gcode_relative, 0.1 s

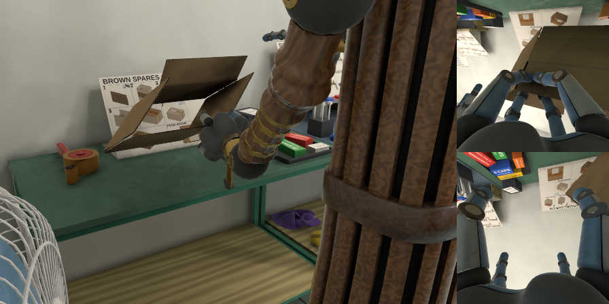R 453 -232 1145, 91 -12 -40, 39 57 72, 195, tips 0 -110 179, 110 0 179, 0 110 179, -110 0 179. L 425 68 1004, 95 -32 -3, 21 68 -70, 8, tips 0 13 177, 12 0 177, -2 -14 178, -14 -1 177. Base. Camera -435 633 1296, 77 -55 -33, -58 -82 1

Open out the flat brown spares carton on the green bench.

T1 G91 G1 X2.3 Y2.0 Z-0.5 A-0.1 B0.1 C0.0 S195.4
T2 G91 G1 X1.9 Y2.1 Z-1.1 A0.0 B0.0 C0.0 S0.0
T2 M100 (middle) 0.5 1.0 -0.5
T2 M100 (ring) 0.9 0.0 -0.6
M100 (base) 15.1 14.1 1.0
